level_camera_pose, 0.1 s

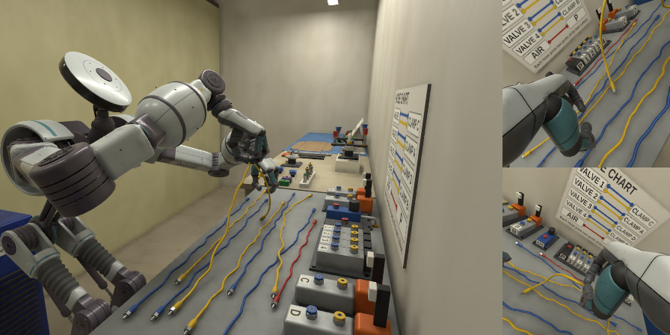R -1 196 909, 4 100 -1, 95 -4 -31, 0, tips 24 47 134, 28 66 136, 9 56 78. L 56 360 1157, 0 100 0, -72 0 69, 13, tips 24 -35 133, 26 -81 135, 8 -54 92. Base. Camera 433, 0 22 98, 100 -1 0
R500549477504600499595496469000t500500500i500500500m500500500 L514590539500600500428500569013t500500500i500500500m500500500 B500500500

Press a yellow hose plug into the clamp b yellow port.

Rt501509496i501491495
